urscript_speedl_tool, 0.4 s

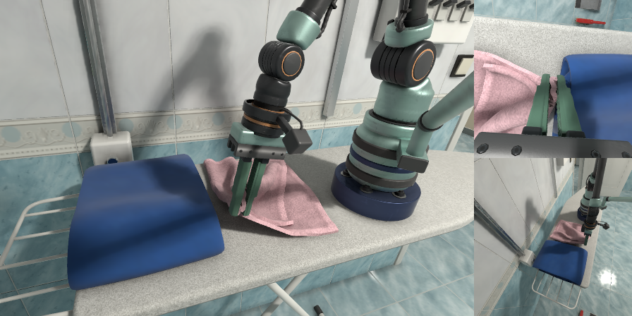R 20 286 364, -18 98 -9, -93 -20 -32, 9. Camera 1244, 2 47 88, 100 -5 0

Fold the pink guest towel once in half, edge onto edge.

speedl(in_tool([0.009, -0.012, 0.079, -0.09, 0.01, 0.00]), a=5)
rq_move(242)
